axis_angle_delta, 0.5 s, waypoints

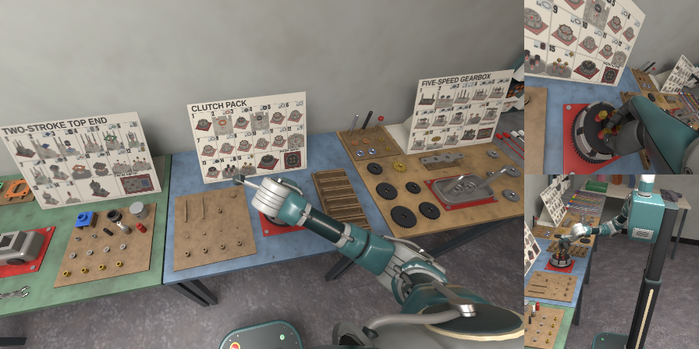R 470 -141 902, 1 1 -100, 77 -64 1, 1, tips 14 35 124, 17 57 125, 6 45 63, -10 43 56, -22 42 51. Base. Head -11 53. Camera 124 -18 1528, 59 -11 -80, -19 -98 0

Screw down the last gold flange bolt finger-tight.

position: -0.1 0.0 0.0; rotation: -0.05 0.03 -1.00 12.4; gripper: 0.0; thumb: 0.4 1.1 -0.3; index: 0.1 -0.9 -0.3; middle: 0.0 0.0 0.0; ring: 0.0 0.0 0.0; little: 0.0 0.0 0.0
base: 0.0 0.0 0.0
